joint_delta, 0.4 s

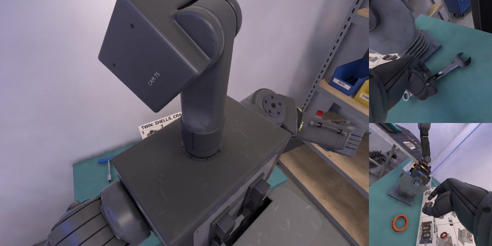R joints -56 45 31 112 110 -61 -93, 229 -353 241, 11 23 -97, 42 87 25, 11, tips 12 23 105, 13 56 105, 6 37 62, -8 34 55, -18 33 50. L joints 24 25 -73 65 86 -43 -90, 322 69 10, 0 0 -100, 26 97 0, 2, tips 15 -27 90, 16 -47 91, 5 -38 54, -8 -34 49, -18 -34 44. Torso joints 936. Base. Camera -97 145 976, 56 -42 -72, -64 -77 -4

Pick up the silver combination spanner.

Rt500500500i500500500m500500500r500500500l500500500 L502510498521492497517498t500495498i500503499m500500500r500499499l500499499 B500500500
